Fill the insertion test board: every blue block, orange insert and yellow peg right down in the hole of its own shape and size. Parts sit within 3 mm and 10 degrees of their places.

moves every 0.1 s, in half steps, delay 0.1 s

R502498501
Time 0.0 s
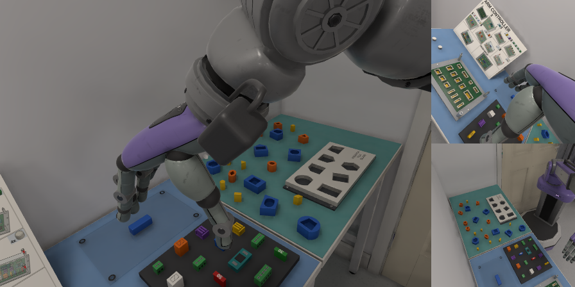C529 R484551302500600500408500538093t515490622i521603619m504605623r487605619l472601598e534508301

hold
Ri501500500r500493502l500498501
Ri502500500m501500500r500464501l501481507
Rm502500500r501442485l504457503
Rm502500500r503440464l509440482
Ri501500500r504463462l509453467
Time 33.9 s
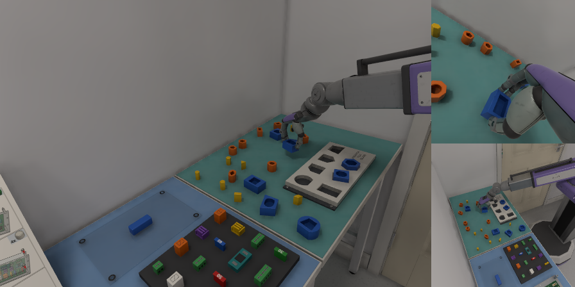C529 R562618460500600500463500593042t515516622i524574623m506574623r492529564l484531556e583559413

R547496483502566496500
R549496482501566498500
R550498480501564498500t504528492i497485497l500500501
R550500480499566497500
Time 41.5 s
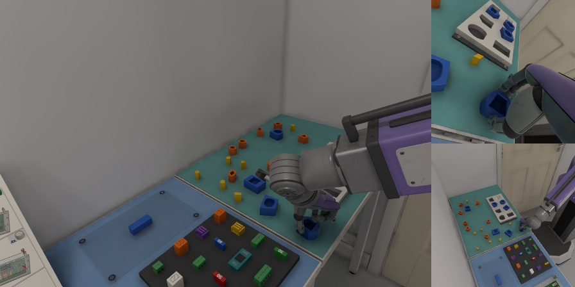C529 R550627372500600499583500556041t515518622i524575623m506574622r492531575l483531566e548565344

R502482501r500499496l501499496
R502472501r500499496l501499496
R502464501t502526493i499486498r500499496l501500497
R502468501r500499496
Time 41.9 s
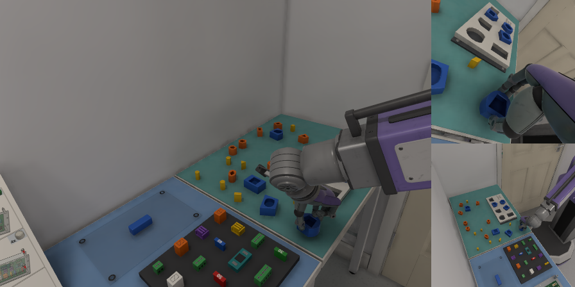C529 R550623372500600499583501556041t515518622i523574623m507574622r492529571l484530561e548563344

Rm499487497r500499496l500501498
hold
Rr500500496l500501498
hold
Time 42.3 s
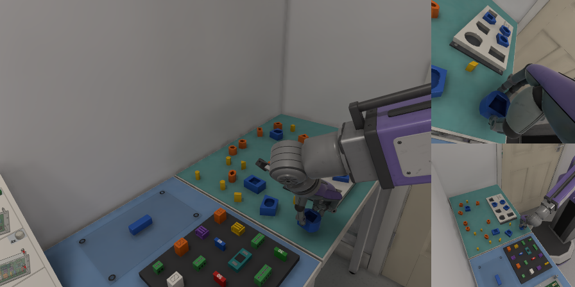C529 R550620372500600499583501556041t515518622i524574623m506574623r492529566l483531558e548559344

R502496501
R500486509500490500500r500500497
R496476522500478500500
R480476548500466500500
R467484575500458500500
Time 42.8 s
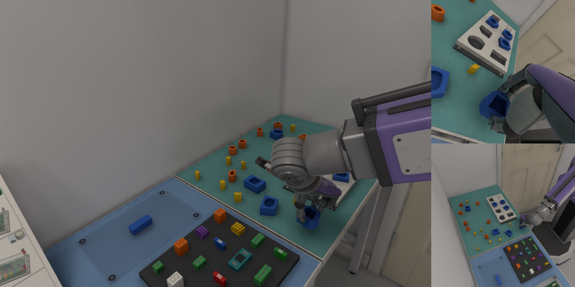C529 R549618374500600499579500561041t515518622i524574623m506574623r492529565l483531557e549557344

R462492593500450500500
R465494601502442501500
R476496598502438501500
R485498593502438501500
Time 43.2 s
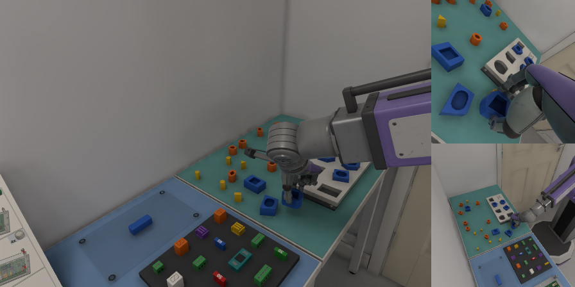C529 R542616391501600498554501584041t515518622i524574623m506574623r492529565l483531557e549556354

R495500587502438501500
R502502581502436501500
R510502574504436502500
R517500569503438504500
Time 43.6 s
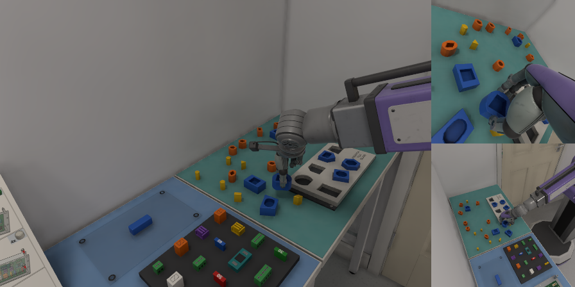C529 R540616409502600498514501599041t515518622i524574623m506574623r492529565l483531557e556556366

R530498560501438503500
R540496549502438501500
R550498538502438501500
R557500524502438501500
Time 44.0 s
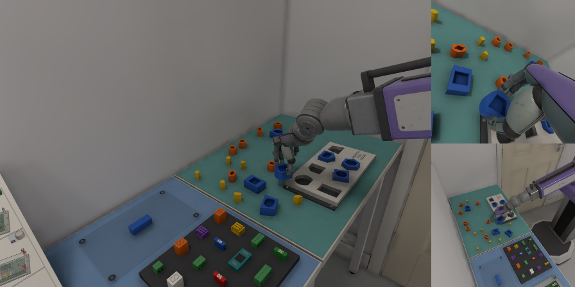C529 R545616421502600499471501596041t515518622i524574623m506574623r492529565l483531557e569556377

R564502498502446501500
R563506473502454501500
R544514475501468503500
R522522491499478502500
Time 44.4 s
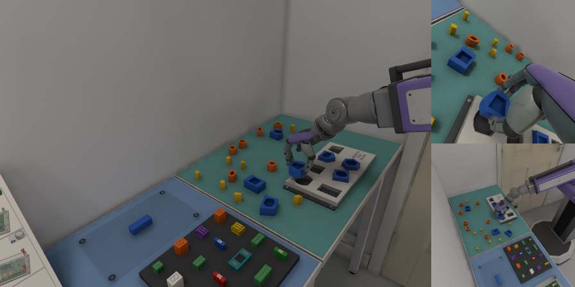C529 R556617422502600501438500578041t515518622i524574623m506574623r492529565l483531557e586557381

R506518501500490500500
hold
R500500500
hold
